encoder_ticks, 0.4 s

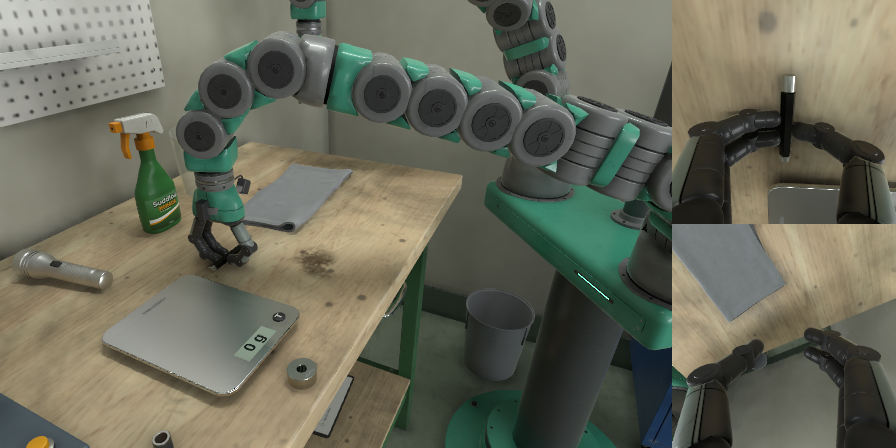R joints 50 8 -19 14 35 32 31, 585 -415 172, 0 0 -100, 50 -87 0, 44, tips 0 -31 146, 12 30 147, -12 30 147. L joints -15 24 1 1 0 34 -26, 812 29 -1, 2 -2 -100, -78 63 -3, 10, tips 0 16 128, 12 -11 130, -12 -11 130. Camera 749 706 422, -17 -86 -48, -98 20 -1
2614,2135,1833,2206,2441,2409,2396,44,0,-31,146,12,30,147,-12,30,147,1875,2326,2062,2059,2048,2433,1751,10,0,16,128,12,-11,130,-12,-11,130

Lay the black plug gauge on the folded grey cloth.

2614,2135,1833,2206,2441,2409,2396,44,0,-31,146,12,30,147,-12,30,147,1875,2325,2061,2057,2049,2436,1753,0,0,12,126,12,-6,128,-12,-6,128
